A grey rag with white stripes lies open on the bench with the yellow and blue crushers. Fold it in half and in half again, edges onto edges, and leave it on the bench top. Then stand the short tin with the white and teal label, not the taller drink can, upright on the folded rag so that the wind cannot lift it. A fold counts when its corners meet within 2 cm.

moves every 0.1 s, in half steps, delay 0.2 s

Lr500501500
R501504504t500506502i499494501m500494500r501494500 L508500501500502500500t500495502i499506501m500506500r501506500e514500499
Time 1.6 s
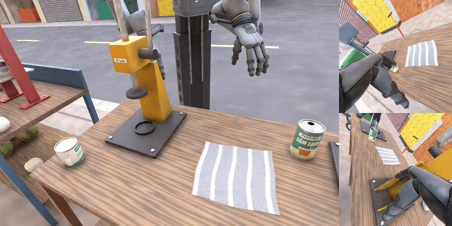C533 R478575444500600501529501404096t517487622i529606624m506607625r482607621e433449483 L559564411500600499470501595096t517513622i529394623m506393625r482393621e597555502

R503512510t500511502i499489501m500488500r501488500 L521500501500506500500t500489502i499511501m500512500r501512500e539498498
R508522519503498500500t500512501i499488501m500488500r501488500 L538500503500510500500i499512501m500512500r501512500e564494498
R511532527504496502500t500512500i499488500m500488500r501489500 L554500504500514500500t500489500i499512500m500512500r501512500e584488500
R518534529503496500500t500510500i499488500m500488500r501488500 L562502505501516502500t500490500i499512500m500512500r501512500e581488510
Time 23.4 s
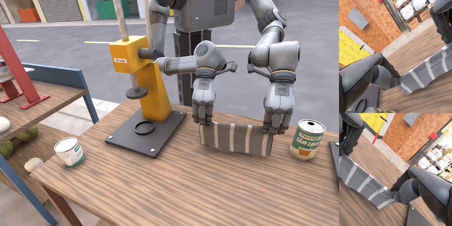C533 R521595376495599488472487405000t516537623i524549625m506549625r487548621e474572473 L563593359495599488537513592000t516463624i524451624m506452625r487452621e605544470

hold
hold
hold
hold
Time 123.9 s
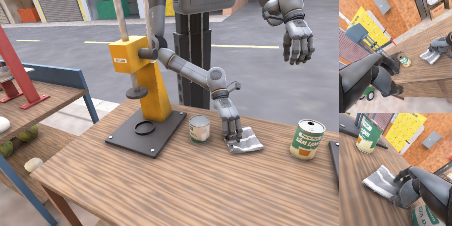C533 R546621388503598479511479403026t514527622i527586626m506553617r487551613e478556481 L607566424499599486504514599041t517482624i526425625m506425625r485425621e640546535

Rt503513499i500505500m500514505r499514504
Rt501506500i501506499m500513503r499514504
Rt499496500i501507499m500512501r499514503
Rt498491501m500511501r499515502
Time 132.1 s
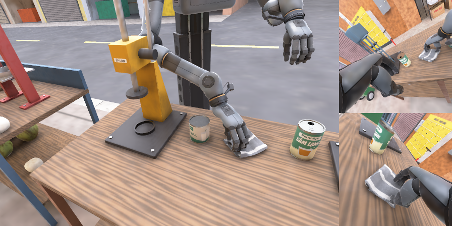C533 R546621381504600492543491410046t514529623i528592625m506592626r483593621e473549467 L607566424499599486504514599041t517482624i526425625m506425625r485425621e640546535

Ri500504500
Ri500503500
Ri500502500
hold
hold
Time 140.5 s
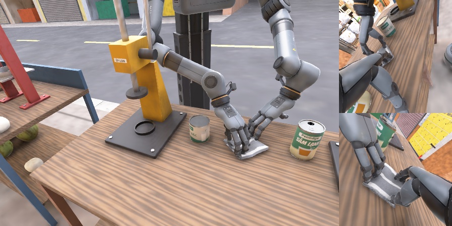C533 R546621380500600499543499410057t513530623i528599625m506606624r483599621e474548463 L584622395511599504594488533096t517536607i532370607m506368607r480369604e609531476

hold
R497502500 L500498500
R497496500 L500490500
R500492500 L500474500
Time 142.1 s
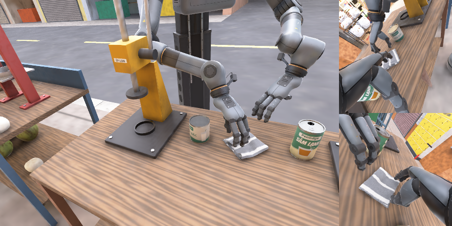C533 R545612380500600499540499408056t514530623i528599625m506607624r483599621e470547464 L587604400510599505588489546096t517536607i532370606m506369608r480369604e630535489

R502504499500498500500 L491514489500508500500
R504506499500496500500 L485524481500514500500
R502498499 L487516487500512500500
R497488500500502500500 L499500498
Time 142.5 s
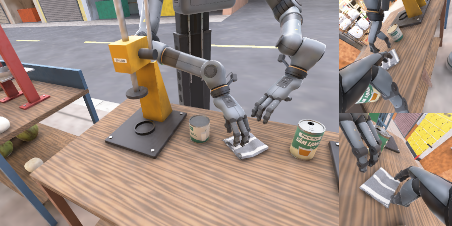C533 R545612381500600499541499409056t514530623i528599625m506607624r483599621e471547464 L586607398510599504591489541096t517536607i532370606m506369608r480369604e626534486

R495480504500508500500 L512480516498490501500
R494478505500510500500 L522462528498476501500
R495476504501510502500 L530454535498470501500
R494474502501510502500 L531450537498468504500
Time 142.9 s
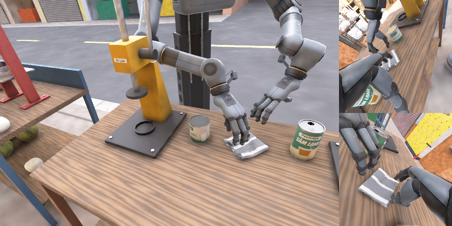C533 R544609381501600499537499407056t514530623i528599625m506607624r483599621e470547465 L588603400509599504588490546096t517536607i532370606m506369608r480369604e631535490

R494472502502512499500 L531448539498468504500
R491474502502512499500 L529450538500470503500
R494480502500508500500 L523460530501478502500
R496488501500506500500 L516474521501486502500
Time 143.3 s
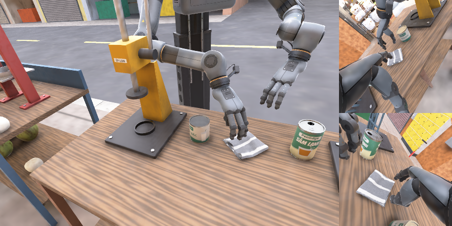C533 R543604381500600500530500405056t514530623i528599625m506607624r483599621e469547465 L593593408506600504577493564096t517536607i532370606m506369608r480369604e639536501

L507488509501492502500
R500500500
hold
hold
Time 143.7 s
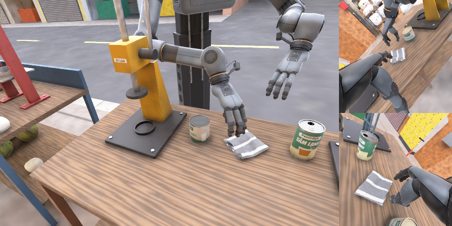C533 R542602381501600500526500404056t514530623i528599625m506607624r483599621e469547466 L596588411505600505570493571096t517536607i532370606m506369608r480369604e643536508

R488488507501508502500t502478500i499490500m500482500r501490500
R474476512501516502500t503469500i500495500m500488500r500496500
R461466518498522501500t502468500i500503500m500498500r500503500
R452466522498528501500t501476498i501513499m500512500r499511500
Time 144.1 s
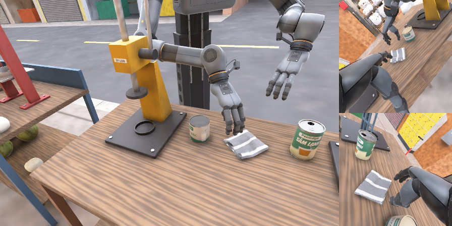C533 R540599383500600500521500402064t516513624i528592625m506594625r483593621e467547467 L596588411505600505570493571096t517536607i532370606m506369608r480369604e643536508

R450474524500530500500t500485498i501511499m500512500
R453484521500530500500r499506500e481504525
R453494521501530502500i500502499r500505500
R452498520501530502500
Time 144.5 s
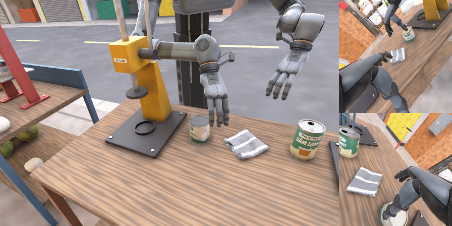C533 R529593387500600500499500400096t516487622i529605624m506607625r482604621e463549473 L596588411505600505570493571096t517536607i532370606m506369608r480369604e643536508

R452502522500530500500
R453502521500528500500
R464502518500522500500
R476502511501516502500
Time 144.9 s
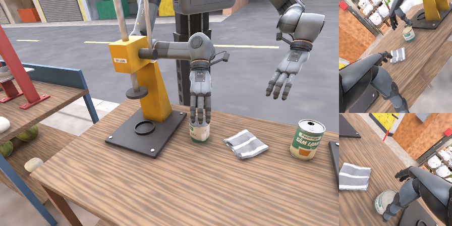C533 R519593392500600500477500403096t516487621i529606623m506607625r482607621e460550480 L596588411505600505570493571096t517536607i532370606m506369608r480369604e643536508

R488502504
hold
R500500500500500500500
hold
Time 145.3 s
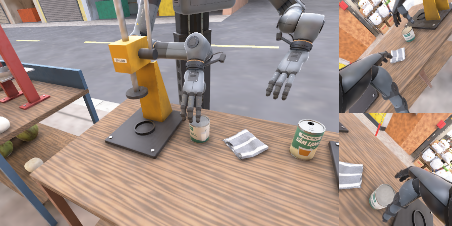C533 R515594393499600500470500405096t516487621i529606623m506607625r482607621e460551482 L596588411505600505570493571096t517536607i532370606m506369608r480369604e643536508

hold
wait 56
R503518500
R503538500
R503548500499500498500
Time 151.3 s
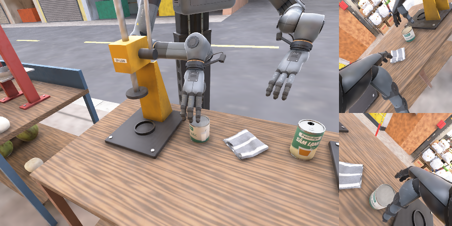C533 R516595393500600500470500405096t516487621i529606623m506607625r482607621e460551482 L596588411505600505570493571096t517536607i532370606m506369608r480369604e643536508

R503550500
R503552500e504502502
R500552500
R499540498
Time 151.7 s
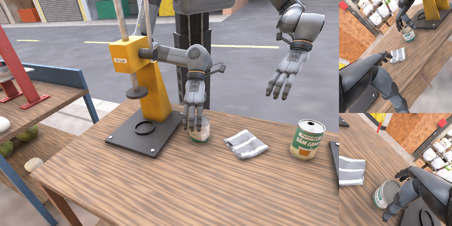C533 R516605393500600500470500405096t516487621i529606623m506607625r482607621e462552483 L596588411505600505570493571096t517536607i532370606m506369608r480369604e643536508

R500526500
R500512500
hold
hold
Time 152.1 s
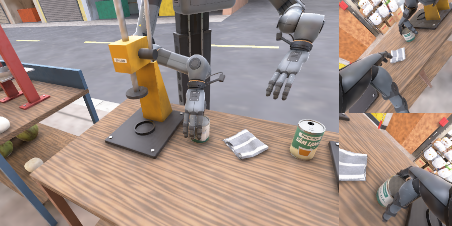C533 R516612393500600500470500405096t516487621i529606623m506607625r482607621e463552483 L596588411505600505570493571096t517536607i532370606m506369608r480369604e643536508

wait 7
Rt500506502i499492502m500497500r500497500
Rt500512502i499487502m500492500r501491500
Rt500514502i499485501m500488500r501488500
Rt500504501i499489500m500488500r501488500
Rt501498501i500503500m500488500r501488500
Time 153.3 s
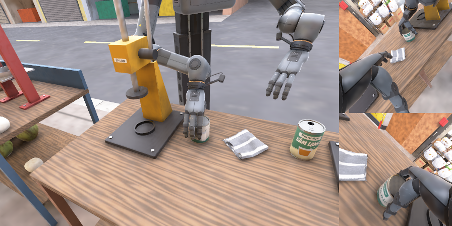C533 R516612393500600500470500405093t516491623i528598625m506604625r482603621e463552483 L596588411505600505570493571096t517536607i532370606m506369608r480369604e643536508

Rm500488500r501488500
Rt500503502i500494501m500499500r500496500
Rt500519503i499484501m500498500
Rt501533502i498477499m500495499
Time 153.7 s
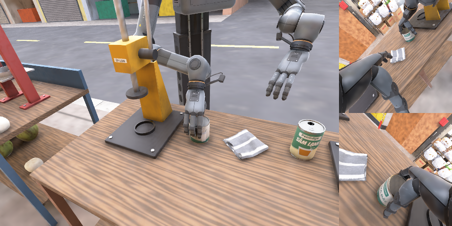C533 R516612393500600500470500405084t517492624i528597625m506588625r484586621e463552483 L596588411505600505570493571096t517536607i532370606m506369608r480369604e643536508

Rt501536500i498478498m500490499r500499500
Ri498476497m500489498r500497500
Rt502526498i498474497m500488498
Rt503526498
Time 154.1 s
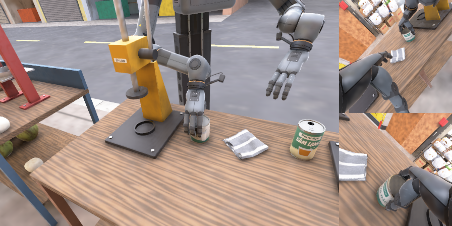C533 R516612393500600499470499405065t516508626i527590625m506589625r484586621e463552484 L596588411505600505570493571096t517536607i532370606m506369608r480369604e643536508

hold
hold
R503482500
R506466498
R523454490500498500500
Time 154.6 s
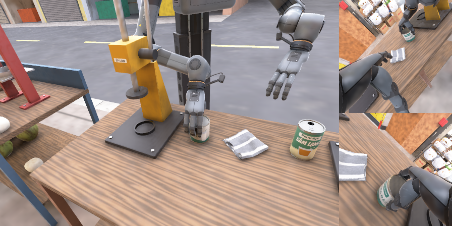C533 R516612393500600499470500405064t515507625i527589625m506588624r484584621e463552484 L596588411505600505570493571096t517536607i532370606m506369608r480369604e643536508

R539452485501496502500
R557466479503492500500
R569486474502490499500t504527498i498476498m500489499
R572496472500490500500e542496457
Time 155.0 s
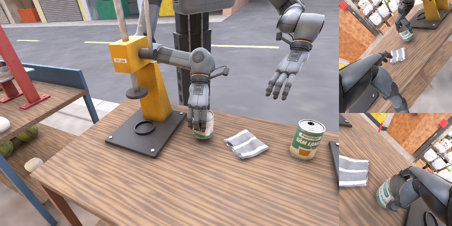C533 R522604391500600500472500404064t515507625i527589625m506588624r484584621e467553478 L596588411505600505570493571096t517536607i532370606m506369608r480369604e643536508

R570496473500490500500
R570496473499490498500
R570496473499488498500
R568504473499490498500
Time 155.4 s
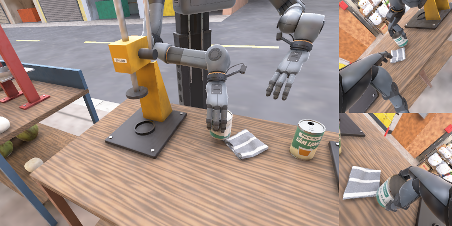C533 R538603385500600501479501402064t516507625i527589625m506587624r484584621e478552469 L596588411505600505570493571096t517536607i532370606m506369608r480369604e643536508

R564512475500492500500
R548514483
R530510489499498498500
R513506497
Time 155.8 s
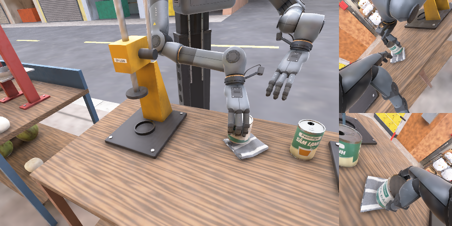C533 R551605380500600501486501401064t516507625i527589625m506587625r484584621e487550464 L596588411505600505570493571096t517536607i532370606m506369608r480369604e643536508

R503500500
hold
hold
hold
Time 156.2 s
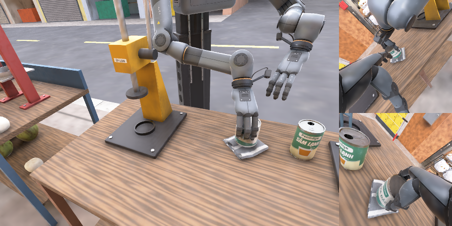C533 R555607378500600501487501401064t516507625i527589625m506587625r484584621e491549463 L596588411505600505570493571096t517536607i532370606m506369608r480369604e643536508

R500502500498500501500 L504500502
R498506501 L508498507
R501506502 L509498508
R501504502 L509500508
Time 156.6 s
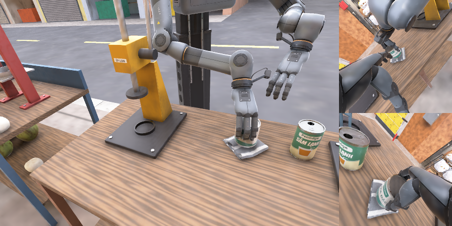C533 R555608378500600500487500401064t516507625i527589625m506587625r484584621e491549463 L596589411505600505570493571096t517536607i532370606m506369608r480369604e643536508

R500504500 L511500507
R498504501 L511498507
R500504500 L508498507
R501504502 L506500508
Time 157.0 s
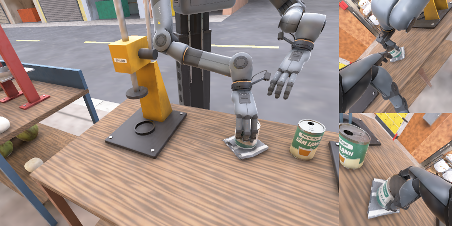C533 R555610378500600500487500401064t516507625i527589625m506587625r484584621e491549463 L599589413505600505570493571096t517536607i532370606m506369608r480369604e645536509

R501504502 L509500508
R500504503 L511500507
R500504500 L511500507
R500504500 L509498508
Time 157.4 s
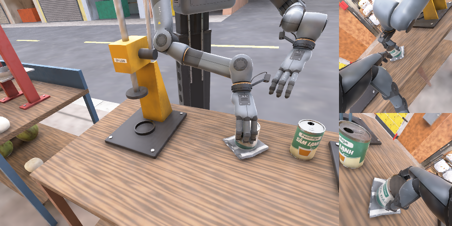C533 R555611378500600500487500401064t517507625i527589625m506587625r484584621e491549463 L601588414505600505570493571096t517536607i532370606m506369608r480369604e646536512

R498506501 L508498507
R500498500 L500500500
R500496500500500500500
hold
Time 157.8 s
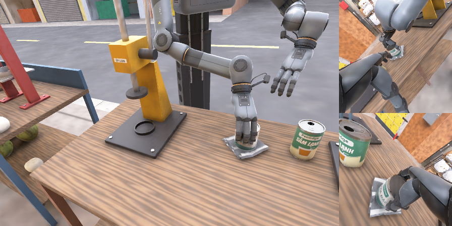C533 R555612378500600500487500401064t516507625i527588625m506587624r484584621e492549463 L602588416505600505570493571096t517536607i532370606m506369608r480369604e647535513

hold
L498498501
hold
R500500500t503523499i498479498m500492499
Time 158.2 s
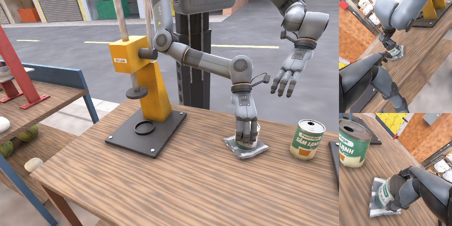C533 R555612378500600500487500401064t516507625i527588625m506587625r484584621e492549463 L602588415505600505570493571096t517536607i532370606m506369608r480369604e647535512

R498502501t501510500i499491500m500496500 L504498502
R498502501t500499500i500501500m500501500 L508496507
Rr500501500 L513494510
Rt500499501i500502500m500502500r500503500 L513494510
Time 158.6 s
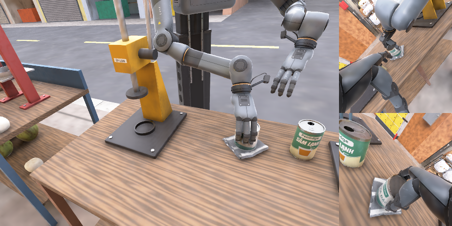C533 R555612378500600500487500401066t517506625i527589625m506587625r484584621e492550463 L602588416505600505570493571096t517536607i532370606m506369608r480369604e647535513

Rt500498501i500502500m500502500r500504500 L512496509
R499502498t500496500i500504500m500505500r499506500 L511496507
Rt501489497i501513499m500515500r499512500 L512496509
Rt501486496i501515498m500516500r499515500 L512496509
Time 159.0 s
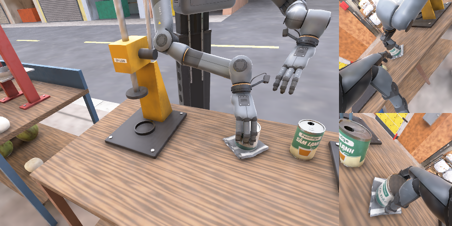C533 R555612378500600500487500401076t516500625i528594625m506591625r484588621e492550463 L605587418505600505570493571096t517536607i532370606m506369608r480369604e649534515

R500488500t501486496i501510498 L511494511498492501500
R501468502t500493498i500502500r499507500 L509490518498484501500
R500444503t500499500r500505500 L510490523498480501500
R498422501 L510488525498480501500
